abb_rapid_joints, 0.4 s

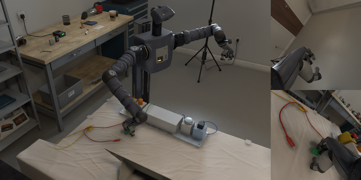R joints 89 69 -118 80 -79 97 9, 371 -517 -3, 0 -1 -100, -100 1 0, 16, tips 17 25 107, 17 68 108, 7 43 74, -10 40 66, -22 39 60. L joints 112 71 -92 124 76 -112 120, 445 358 268, 9 -16 -98, -32 -94 12, 16, tips 17 -25 107, 17 -69 108, 6 -43 74, -10 -40 66, -21 -39 59. Torso joints 595. Base. Camera 1279 -1197 1081, -65 52 -55, 63 78 0
T_ROB_R: MoveAbsJ [88.7,69.2,-118.5,80.1,-79.2,97.0,9.0], vmax, fine, tool0;
T_ROB_R: g_MoveTo 15.9;
T_ROB_R: Set_thumb [17.4,24.8,106.6];
T_ROB_R: Set_index [17.3,68.2,107.9];
T_ROB_R: Set_middle [6.5,43.1,74.0];
T_ROB_R: Set_ring [-9.9,40.5,65.8];
T_ROB_R: Set_little [-21.5,38.8,59.6];
T_ROB_L: MoveAbsJ [112.0,71.1,-91.9,123.9,76.2,-111.5,119.7], vmax, fine, tool0;
T_ROB_L: g_MoveTo 15.9;
T_ROB_L: Set_thumb [16.6,-25.3,106.8];
T_ROB_L: Set_index [17.1,-69.0,107.7];
T_ROB_L: Set_middle [6.0,-43.5,73.9];
T_ROB_L: Set_ring [-9.8,-40.1,66.0];
T_ROB_L: Set_little [-21.5,-39.4,59.2];
Set_torso [595.3];
Set_base [0.0,0.0,0.0];

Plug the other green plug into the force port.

T_ROB_R: MoveAbsJ [88.7,69.2,-118.4,80.1,-79.2,97.1,9.0], vmax, fine, tool0;
T_ROB_R: g_MoveTo 6.7;
T_ROB_R: Set_thumb [17.4,31.0,106.7];
T_ROB_R: Set_index [18.4,59.8,108.0];
T_ROB_R: Set_middle [6.5,43.2,74.1];
T_ROB_R: Set_ring [-9.9,40.5,66.0];
T_ROB_R: Set_little [-21.3,38.8,60.0];
T_ROB_L: g_MoveTo 16.1;
T_ROB_L: Set_index [16.9,-69.6,107.5];
T_ROB_L: Set_middle [5.7,-43.6,73.9];
T_ROB_L: Set_ring [-9.8,-40.1,65.8];
T_ROB_L: Set_little [-21.3,-39.4,59.2];
